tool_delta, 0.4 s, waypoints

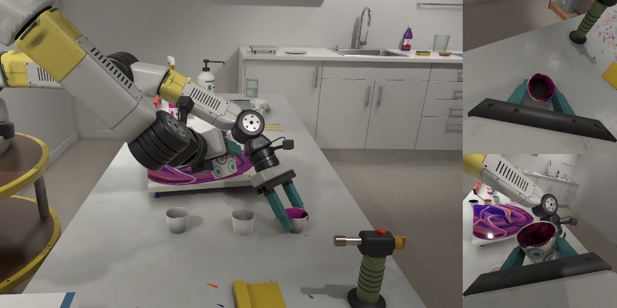R -14 317 804, 37 41 83, 90 -40 -20, 65. L 168 497 834, 46 77 -45, -69 0 -72, 53. Camera 522, 1 36 93, 100 -2 0

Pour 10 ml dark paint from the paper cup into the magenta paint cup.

R529404483513510510498 L500500500500500500498
